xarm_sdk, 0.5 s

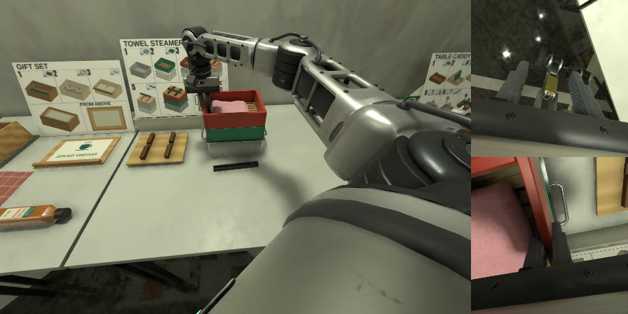R 579 -312 159, 0 0 -100, 58 82 -1, 9. L 330 265 232, 0 0 -100, 23 -97 0, 55. Base. Head -40 46. Camera 102 -52 457, 53 -45 -72, -64 -77 0
right.set_servo_cartesian([579.5, -311.8, 159.4, -179.7, 0.1, 144.8])
right.set_gripper_position(68)
left.set_servo_cartesian([329.7, 265.5, 232.4, 179.8, 0.0, 13.1])
left.set_gripper_position(425)
base.move(0.0, 0.0, 0.0)
head.move(-40.0, 45.9)

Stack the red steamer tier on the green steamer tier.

right.set_servo_cartesian([578.8, -312.6, 157.8, -179.8, 0.1, 144.8])
right.set_gripper_position(183)
left.set_servo_cartesian([329.8, 265.3, 232.4, 179.8, 0.0, 13.1])
